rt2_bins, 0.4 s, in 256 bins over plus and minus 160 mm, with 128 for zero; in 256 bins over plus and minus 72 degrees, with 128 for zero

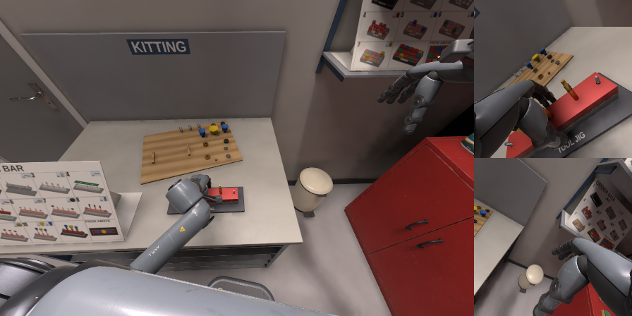R 521 -295 1266, 0 0 -100, 100 0 0, 96, tips 17 -13 122, 29 106 123, 6 107 125, -18 107 121. L 417 188 902, 0 -2 -100, -98 -21 1, 65, tips 17 -6 124, 27 -87 125, 6 -88 125, -13 -40 64. Base. Head 10 50. Camera 126 13 1499, 63 11 -77, 17 -98 0

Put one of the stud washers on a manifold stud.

0 128 128 128 128 128 128 0 128 128 128 128 128 128 128 128 128 128 128 128 128 128 132 128 128 128 88 128 128 128 128 128 128 128 128 128 128 128 129 128 128 128 128 128
